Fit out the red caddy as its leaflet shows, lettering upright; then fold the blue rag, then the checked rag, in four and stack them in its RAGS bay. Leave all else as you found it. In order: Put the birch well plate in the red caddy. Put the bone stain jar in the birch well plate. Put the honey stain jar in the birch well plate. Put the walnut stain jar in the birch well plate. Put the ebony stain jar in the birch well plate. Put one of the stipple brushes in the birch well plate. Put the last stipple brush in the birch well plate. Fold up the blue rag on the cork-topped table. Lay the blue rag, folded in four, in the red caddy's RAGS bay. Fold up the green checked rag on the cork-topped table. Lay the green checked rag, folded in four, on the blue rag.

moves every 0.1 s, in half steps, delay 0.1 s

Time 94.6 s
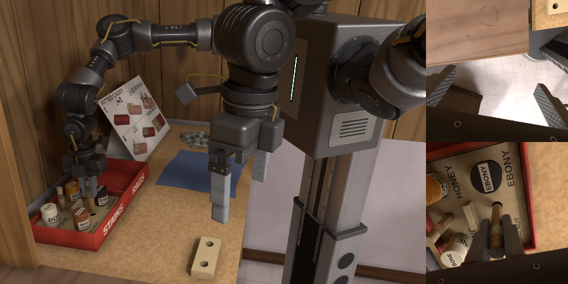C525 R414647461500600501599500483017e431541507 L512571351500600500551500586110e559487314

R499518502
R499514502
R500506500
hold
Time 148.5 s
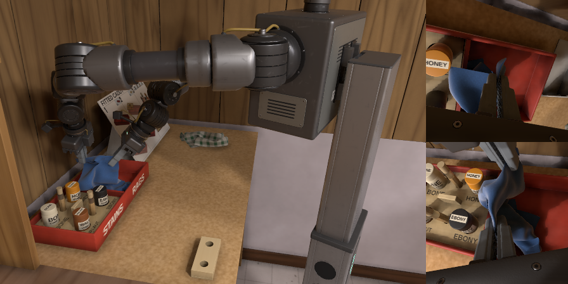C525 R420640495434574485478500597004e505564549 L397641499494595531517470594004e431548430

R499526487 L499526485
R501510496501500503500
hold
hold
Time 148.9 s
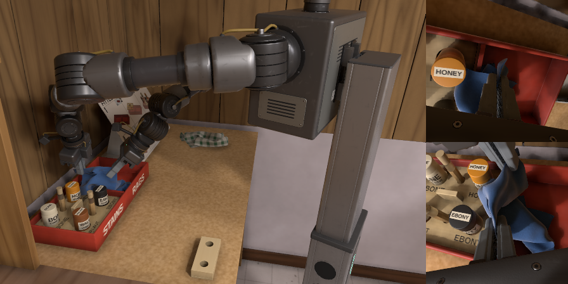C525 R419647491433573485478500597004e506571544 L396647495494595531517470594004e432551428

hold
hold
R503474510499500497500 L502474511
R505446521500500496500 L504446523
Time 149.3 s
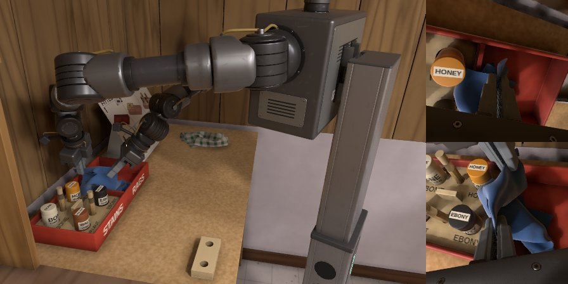C525 R419647491433573485478500597004e506571544 L396647495494595531517470594004e432551428

R508424531502498494500 L505424532498500499500
R511418534502498494500e489440545 L509418533499500497500
R509412533500500494500 L508412535
R508412531501500492500 L508414531
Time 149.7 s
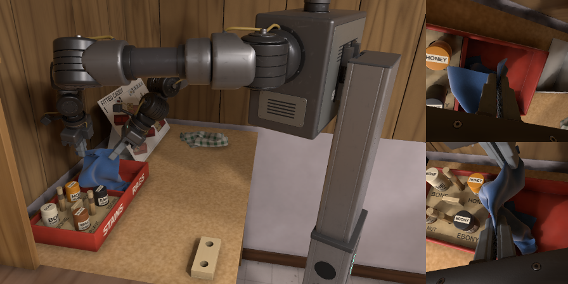C525 R421631498436575485477500597004e505562553 L397631501494595531516470594004e431543430

R507410526502500490500 L506410528
R509408522504500491500e495428519 L509404527e504436517
R511404521503500493500 L510402523e506434513
R514400520504500491500 L512400519498500499500
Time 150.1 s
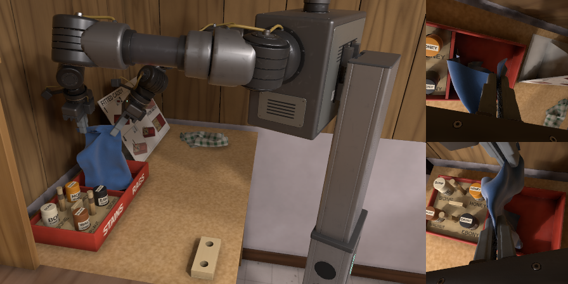C525 R422613503440579486477500597004e503549559 L399613507494595531516470594004e431532433

R514398518502500490500 L515398516
R517402513502500490500 L518402513
R530410505502500490500 L533414504
R549422495504500491500e507434503 L551428496
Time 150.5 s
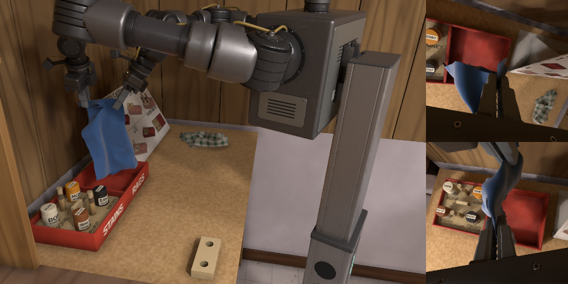C525 R426592506445583487477500597004e503534561 L402592510495595531516471594004e433520434

R572446484503500493500e512430509 L571448482498500499500
R590472472503500493500e514432508 L587468473496500500500
R598492467e512446502 L594486467
R599500465500500494500e512448496 L594494467496500500500e509472465
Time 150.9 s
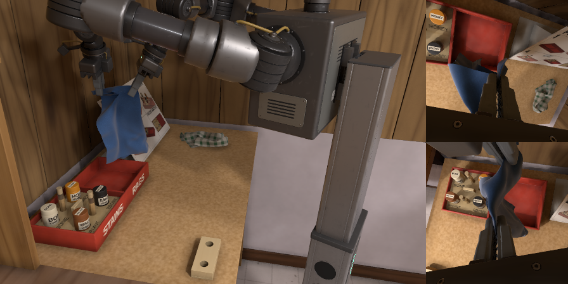C525 R441582502450586489477500597004e506520562 L417583506494596529516472595004e434513428

R597506464500500494500e510456491 L593508464e509474469
R595510463500500494500e508454478 L588514465496500499500
R586524466e503472475 L578526468494500498500
R570536469502498494500e495494473 L567536470494500500500
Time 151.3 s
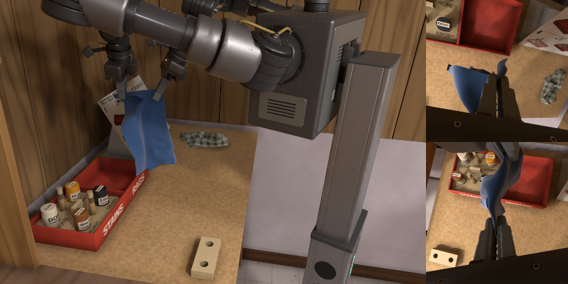C525 R461583495452587489478500597004e508510560 L436584499493596527516475595004e436509421

R555548474 L556550476494502500500
R543556482500500496500 L544558487494502500500
R536560496500500496500e482566502 L535562503
R533562515e483590517 L530560518
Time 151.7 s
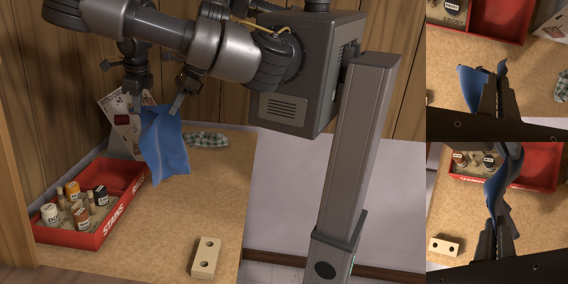C525 R471594490454588490477500597004e506512555 L447594495493597522517479596004e435512422

R526558538e494568538 L524556537
R520552555501500498500e507514543 L520552550
R517548562501500496500e513496550 L518550560
R517546562e515508557 L515548561502498501500
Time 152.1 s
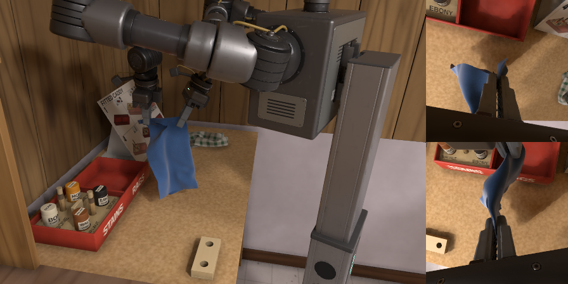C525 R476606498456589490477500597004e505524561 L451606503494597522517479596004e433519433

R515548561500500496500e516528564 L515548561504498500500
R515552563 L513550563504500500500e502550556
R514554565 L512554564504500500500
R513556567501500498500e525562569 L511556566506500500500
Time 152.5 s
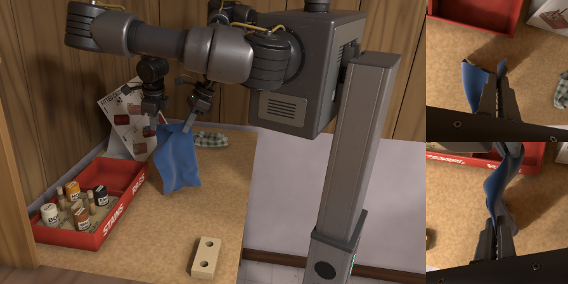C525 R479616511458590490477500597004e508529573 L454616516494597524516477596004e433527446

R512556569501500496500e535566571 L513556567506500500500
R513558567e538562568 L513558567506500500500
R514558565e541550567 L511558566507500498500
R514558565501500498500 L512558564507500498500
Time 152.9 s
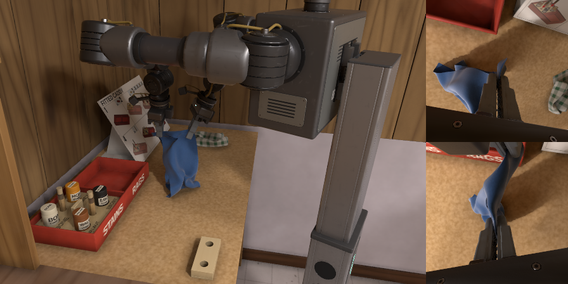C525 R482628525460591491477500597004e514542587 L457628530495596527516474595004e436538458

R511556566 L510556564506500500500
R512558564501500498500 L512556564506500500500
R513560567 L511558566508500501500
R512558564 L512556564508500501500
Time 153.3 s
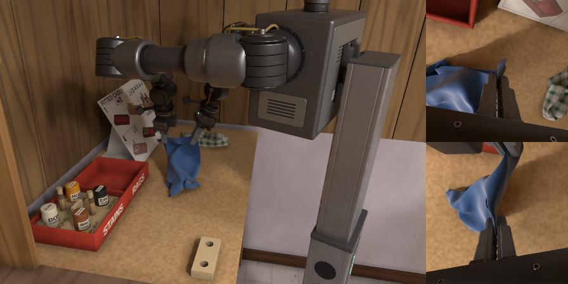C525 R484640539461591491477500597004e524552600 L459640543496595531516470594004e440549468

R512558564501500498500 L512558564507500498500
R512556564e554530539 L510556564507500498500
R512558564 L511558562506500500500
R510554559 L510554559506500500500
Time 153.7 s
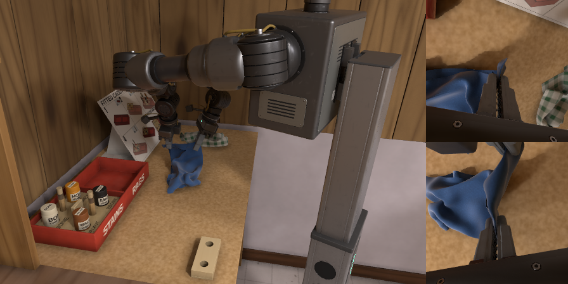C525 R486652553462592492477500597004e536560609 L461652557496593535516465593004e447559477

R510548553499500497500 L510548553506500500500
R508542546 L508540546506500500500
R509538540500500500500 L509538540506500500500
R507536537 L507536537
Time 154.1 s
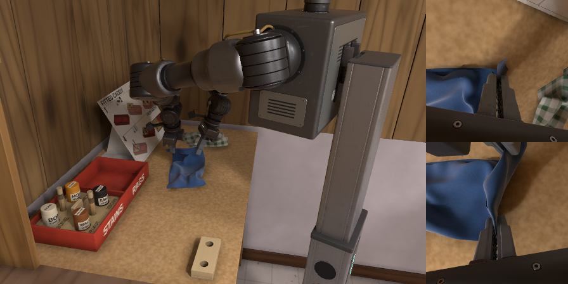C525 R488662563463592491477500597004e545566614 L463662568497592539516462591004e456568486

R507534537 L506534536504500500500
R507528533e517508506 L506528534504500500500
R505518521 L503518520
hold
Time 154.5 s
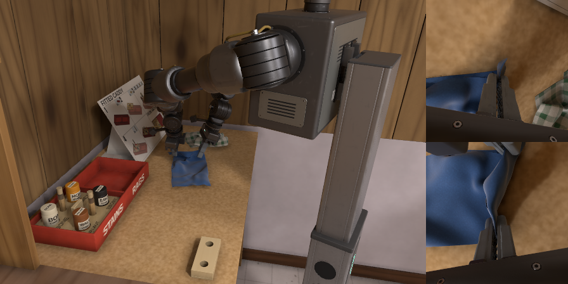C525 R490669570462592491477500597004e550569616 L465669575497591541516460590004e464574492

hold
hold
L500500500
hold
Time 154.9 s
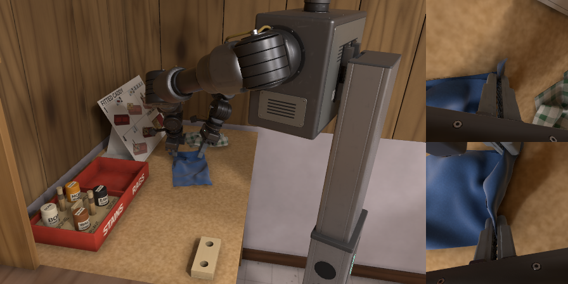C525 R489669571462592491477500597004e551569616 L464669575497591542516459590004e465574492

R500500500500500500526 L502500501500500500526
R500500500 L500500500
hold
hold
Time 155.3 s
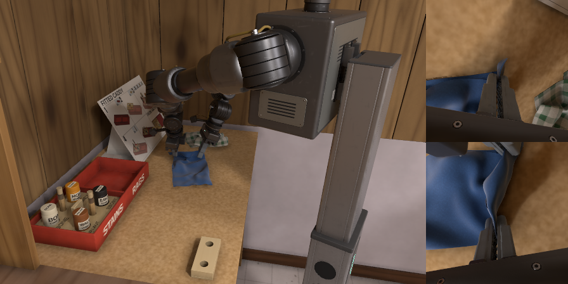C525 R489669571462592491477500597004e551569616 L464669575497591541516459590011e465574492

hold
hold
hold
hold
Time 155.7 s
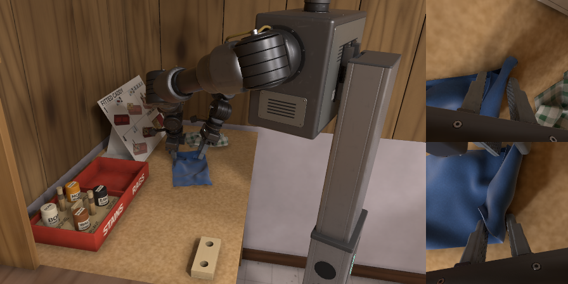C525 R489669571462592491477500597030e551569616 L464669575497591541516459590030e465574492

R500498500 L500496500
R501486503 L501480503
R502470505 L502458507
R500458504 L500438504
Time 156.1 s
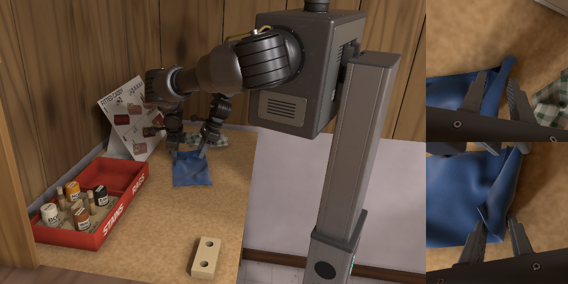C525 R489667571462592491477500597030e551569616 L464667575497591542516459590030e465573492

R502452501500500500504 L500428496500500500506e466448489
R501446496 L497420469497500503500e452436475
R503446486501500498500 L494424436491500507516
R506440472e477456498 L491442398485502511500
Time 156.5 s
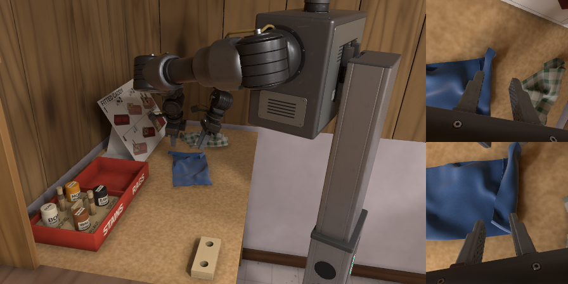C525 R490657571462592491477500597034e552562619 L464652572496591540516461591043e458563490

R509440459501500496509 L490466372480504514512
R518456436501500492500 L489480359477504515500
R524474419502500488508 L489482359477502515513e463460452
R528484414502500488500 L491482360477502515500e471460459
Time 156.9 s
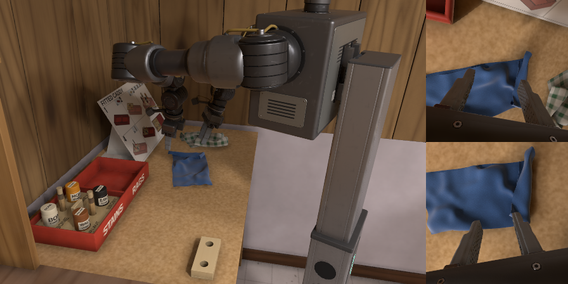C525 R493647561466594492477500597049e545555617 L462644547487595528521475594067e447553479

R529488419502500488506 L490482362477504517511e474464462
R528492425502500488500 L490484368477504515500e480472467
R523490434504500491503 L491484377480502514505e487460478
R517492449502500494500 L493488401483502511500e493460489
